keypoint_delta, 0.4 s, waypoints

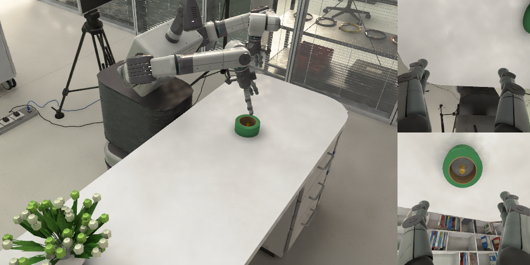R 239 876 1321, 36 93 -7, 20 0 98, 126, tips 0 -75 145, 12 75 146, -12 74 147. L 264 876 1591, 0 100 0, -59 0 -81, 126, tips 0 75 145, 12 -74 147, -12 -74 147. Camera 1030, 1 62 78, 100 -2 0

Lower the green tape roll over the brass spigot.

done
